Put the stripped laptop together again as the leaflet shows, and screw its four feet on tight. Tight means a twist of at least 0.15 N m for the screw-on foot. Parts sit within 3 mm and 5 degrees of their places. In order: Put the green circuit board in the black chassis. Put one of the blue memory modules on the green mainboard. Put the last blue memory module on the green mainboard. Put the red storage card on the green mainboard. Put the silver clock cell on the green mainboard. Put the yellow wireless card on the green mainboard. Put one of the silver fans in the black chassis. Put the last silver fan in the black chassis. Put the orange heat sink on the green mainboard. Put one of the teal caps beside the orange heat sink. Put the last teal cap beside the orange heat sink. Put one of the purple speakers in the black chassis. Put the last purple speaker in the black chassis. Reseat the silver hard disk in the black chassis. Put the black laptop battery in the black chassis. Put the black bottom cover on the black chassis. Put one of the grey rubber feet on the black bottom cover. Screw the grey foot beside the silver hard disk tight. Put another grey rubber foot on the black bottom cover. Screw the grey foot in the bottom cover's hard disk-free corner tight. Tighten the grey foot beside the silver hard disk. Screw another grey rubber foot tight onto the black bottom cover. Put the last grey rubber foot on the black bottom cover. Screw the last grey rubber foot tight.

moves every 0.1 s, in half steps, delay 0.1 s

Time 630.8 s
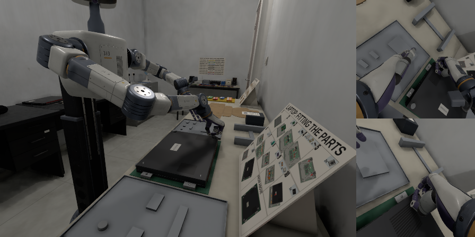C517 R548591457502600502597498522000t518538605i520548606m507545562r489543556l478542551e465532392 L525568489500550414430438464029t556396574i527357597m504346602r482355597l460377585e464515591

R501492498500488500500t499495502i498511501m499499506r500499504
R500494497499476502500t500497501i499509502m500498509r500498508l501498507
R500498494499470502500t499491501i498514502m500499507r500499504l500499504
R501498496500468500500t500495500i499507501m500500505
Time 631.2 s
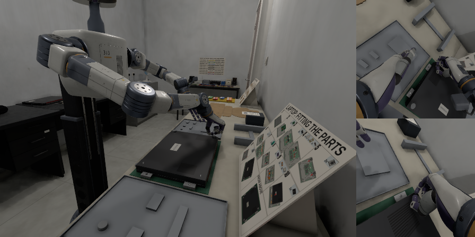C517 R548589457501600502594498534001t518535606i519558608m506543570r490541562l479540556e465529390 L525568489500550414430438464029t556396574i527357597m504346602r482355597l460377585e464514591

R500498494500466500500t499492502i498508500r500500502l500500502
R500498494500466500500t500495500m500500502
R500500494498466499500t499495500i499505499m500500501
R498500496498466499500t500496499i500504499r500500502l500500501
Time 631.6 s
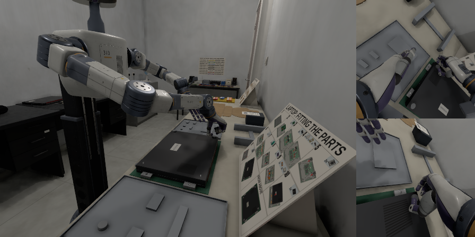C517 R548589455501600502583499555014t517526607i517567608m506543574r490541565l479539559e465528388 L525568489500550414430438464029t556396574i527357597m504346602r482355597l460377585e464514591

R500500494500470500500i500503500
R498500496500474500500t500498500i500502500
R498500499500480500500
R500500497500486500500
